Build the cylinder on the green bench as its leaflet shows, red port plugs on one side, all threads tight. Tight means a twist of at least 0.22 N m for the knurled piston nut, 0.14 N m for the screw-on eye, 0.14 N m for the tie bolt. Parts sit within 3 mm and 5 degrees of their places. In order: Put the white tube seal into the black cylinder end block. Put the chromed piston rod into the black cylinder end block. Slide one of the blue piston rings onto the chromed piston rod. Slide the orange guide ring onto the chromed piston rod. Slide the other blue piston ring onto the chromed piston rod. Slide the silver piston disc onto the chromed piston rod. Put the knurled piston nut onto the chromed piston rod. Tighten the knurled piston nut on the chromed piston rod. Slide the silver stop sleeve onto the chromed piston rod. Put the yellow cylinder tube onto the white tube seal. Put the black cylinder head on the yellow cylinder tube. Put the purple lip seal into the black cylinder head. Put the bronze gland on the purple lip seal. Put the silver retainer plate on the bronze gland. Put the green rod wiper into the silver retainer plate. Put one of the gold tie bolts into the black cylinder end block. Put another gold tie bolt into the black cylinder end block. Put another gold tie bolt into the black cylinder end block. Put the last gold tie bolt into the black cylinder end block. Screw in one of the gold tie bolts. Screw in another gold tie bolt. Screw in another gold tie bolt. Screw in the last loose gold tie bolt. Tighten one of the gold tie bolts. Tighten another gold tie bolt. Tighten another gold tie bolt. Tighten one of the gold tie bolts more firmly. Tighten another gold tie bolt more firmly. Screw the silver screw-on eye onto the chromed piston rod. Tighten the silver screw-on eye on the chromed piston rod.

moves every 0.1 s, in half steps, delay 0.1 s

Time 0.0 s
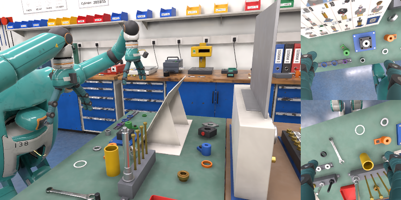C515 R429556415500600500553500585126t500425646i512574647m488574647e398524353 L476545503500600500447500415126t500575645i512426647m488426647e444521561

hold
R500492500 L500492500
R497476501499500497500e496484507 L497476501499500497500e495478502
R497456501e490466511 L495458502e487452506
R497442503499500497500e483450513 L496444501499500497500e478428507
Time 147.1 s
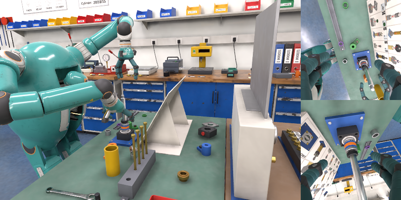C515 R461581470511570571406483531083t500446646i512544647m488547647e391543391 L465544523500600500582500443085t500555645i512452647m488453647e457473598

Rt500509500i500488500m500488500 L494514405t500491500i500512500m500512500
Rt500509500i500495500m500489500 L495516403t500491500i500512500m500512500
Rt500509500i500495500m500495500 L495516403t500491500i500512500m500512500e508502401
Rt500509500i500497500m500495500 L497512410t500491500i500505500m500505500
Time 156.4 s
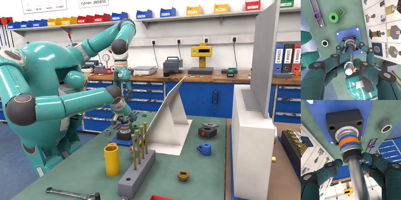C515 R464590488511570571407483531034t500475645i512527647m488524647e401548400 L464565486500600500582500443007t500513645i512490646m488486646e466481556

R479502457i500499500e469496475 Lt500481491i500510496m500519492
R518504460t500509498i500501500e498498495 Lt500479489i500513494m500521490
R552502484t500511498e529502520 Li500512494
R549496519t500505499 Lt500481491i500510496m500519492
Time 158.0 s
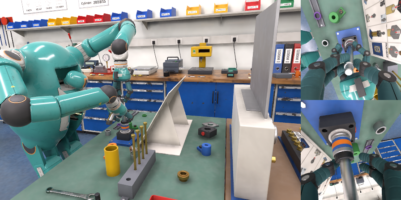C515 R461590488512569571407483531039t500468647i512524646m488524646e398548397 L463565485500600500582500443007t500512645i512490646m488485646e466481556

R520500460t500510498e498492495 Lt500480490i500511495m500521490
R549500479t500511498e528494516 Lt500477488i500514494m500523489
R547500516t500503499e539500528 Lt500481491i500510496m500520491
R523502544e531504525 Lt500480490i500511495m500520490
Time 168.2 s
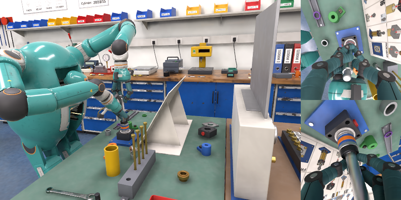C515 R464588486539575553436480574004t500488642i512518644m488500641e397542394 L464565485500600500582500443007t500511644i512496644m488478646e466482556

Rt500475503i500523503m500534504 Lt500513501i500482502
Rt500472503m500529504 Li500486501m500495500
Rt500480502i500504501m500512502 Li500493501m500502500
Rt500498501i500495500m500501501 Lt500502500i500496500m500506500
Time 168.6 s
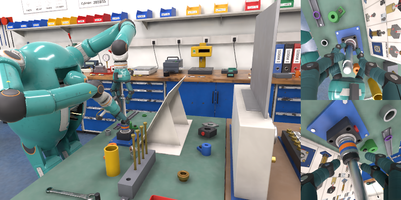C515 R463590484538576553437480575051t500466645i512538647m488531646e396543394 L464566485500600500582500443035t500525645i512478646m488468646e466482556

Rt500506500i500493500
Rt500508500 Li500499500
Lm500502500
hold
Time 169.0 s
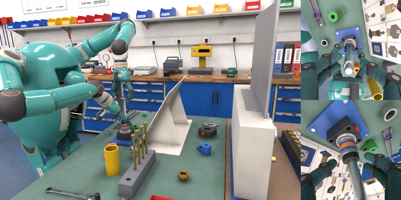C515 R463590484538576552437480575051t500465645i512533647m488532646e396542394 L464565485501600500582499443036t500527645i512474646m488473646e466482556

hold
R490494492 L500480500t500504500i500497500m500497500
R479486487 L498460499i500496500m500496500
R472478482 L496452501499502502500
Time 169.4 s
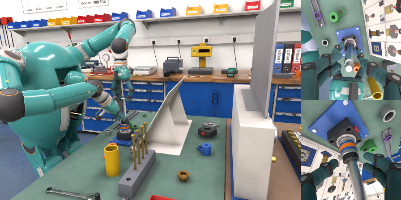C515 R462589483538576552437480575049t500467645i512533647m488532646e395542393 L464562485500600500582499443038t500528645i512473646m488473646e466481556

R468476481 L487456506501506504500
R460466474497500501500 L471458518499514508500
R453454463494500504500 L451464532496524511500
R452446448490502509500 L436480544495530515500
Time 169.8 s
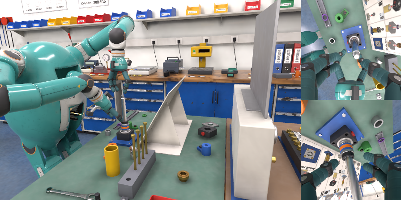C515 R453582478538577551437481575049t500467645i512533647m488532646e389536388 L459552487496600499578502437043t500531645i512470646m488470646e464477560

R456444436482502515500 L428504550494534517500
R461442430479502518500 L440540545491536520500
R461440428479504518500 L458570536489536520500e524550536
R461442428476504519500 L475590525489534520500e526564522
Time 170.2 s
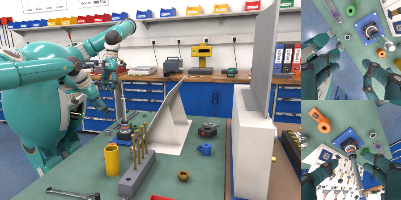C515 R445571465531585542440484578049t500467646i512533647m488532646e380521382 L446554497485599496561506421043t500531645i512470646m488470646e466480571

R461440428476502519500 L487598514488532517500
R461440430478502520500 L490602511489532515500
R460442431478504520500 L489600509489530515500
R460442431476504519500 L489596507489528513500
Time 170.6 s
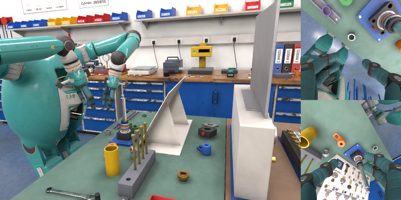C515 R434556447518595524444490583049t500467645i512533647m488532646e372507381 L441578501469595493535505406043t500531645i512470646m488470646e472496574

R462442430477502518500 L492590506490524511500
R466444433479502518500 L497572503493516508500
R467448440480502516500 L497552501494508504500
R474462453483502513500 L500528500
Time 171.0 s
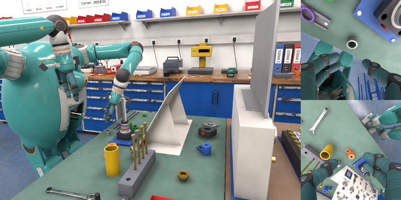C515 R425544432506600508447497585049t500467645i512533647m488532646e366500381 L439595502460591493519501402043t500531645i512470646m488470646e475512574

R481474468488502511500 L500508500500500500500e499498496
R491486482
hold
L500502500
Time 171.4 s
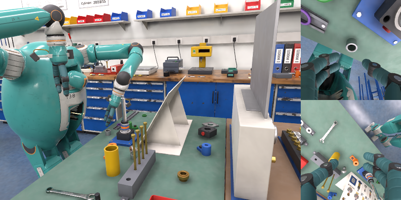C515 R422539426501600501448500586049t500467645i512533647m488532646e364497382 L439597502460591492519500402043t500531645i512470646m488470646e475514574

hold
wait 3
R498502499
hold
hold
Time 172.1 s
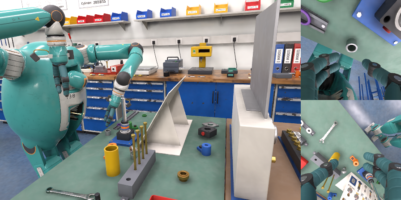C515 R422539426500600500448500585049t500467646i512533647m488532646e364497382 L439598502460591492519500402043t500531645i512470646m488470646e475514574

hold
L500518500
L503536499
L500542500
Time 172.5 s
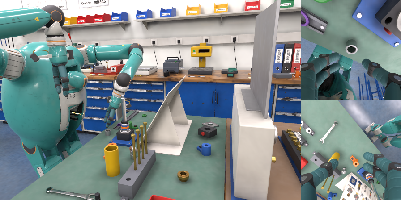C515 R422539426500600500448500585049t500467646i512533647m488532646e364497382 L439600502460591493519500402043t500531645i512470646m488470646e475515573

L500536500
L498530499
L498524499
L500520500
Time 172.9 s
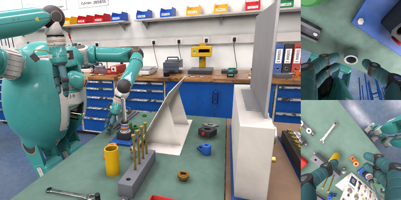C515 R422539426500600500448500585049t500467646i512533647m488532646e364497382 L439608502460591493519500402043t500531645i512470646m488470646e475520572

L500514500
hold
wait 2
Lt500496500i500505500m500505500
L498500499
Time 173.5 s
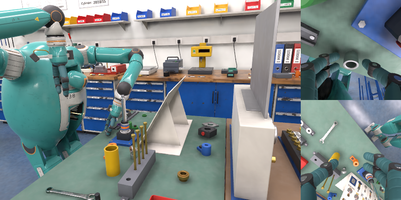C515 R422539426500600500448500585049t500467646i512533647m488532646e364497382 L439610502460591493519500402043t500531645i512470646m488470646e475522571

Lt500496500
Lt500496500i500504500m500504500
Lt500496500i500504500m500504500
Lt500496500i500504500m500504500
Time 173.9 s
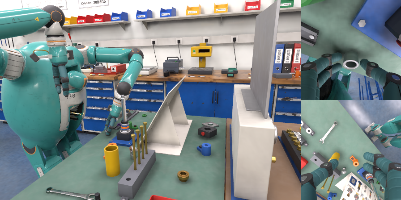C515 R422539426500600500448500585049t500467646i512533647m488532646e364497382 L439610502460591492519500402034t500526645i512475646m488475646e475522571

Lt500496500i500504500m500504500
Lt500496500i500504500m500504500
Lt500496500i500504500m500504500
Lt500501500i500499500m500504500
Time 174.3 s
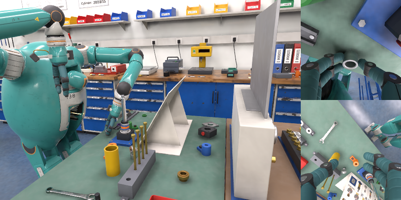C515 R422539426500600500448500585049t500467646i512533647m488532646e364497382 L439610502460591492519500402025t500522645i512479647m488480646e475522571

Lt500498500i500502500m500501500
Lt500492497i500506498m500505498
Lt500486495i500510497m500508497
Lt500489496i500508497m500507497
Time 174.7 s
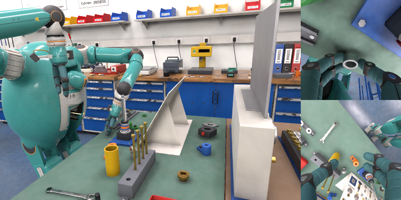C515 R422539426500600500448500585049t500467646i512533647m488532646e364497382 L439610502460591493519500402023t500521645i512480646m488481646e475522571

Li500509498m500507498
Lt500490497
hold
Lt500489497i500509497m500508498
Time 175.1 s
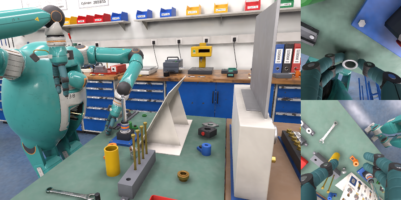C515 R422539426500600500448500585049t500467646i512533647m488532646e364497382 L439610502460591493519500402022t500520645i512480647m488482646e475522571

Lt500489496
L500494500i500510496
L501486498t500488496m500509497
L501480498
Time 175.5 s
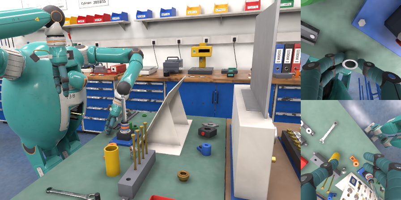C515 R422539426500600500448500585049t500467645i512533647m488532646e364497382 L439609502460591493519500402021t500520645i512481646m488482646e475522571

L502474501
L504462499500496500500t500487495i500511497
L506450496500494500500
L506432494500490500500m500509497
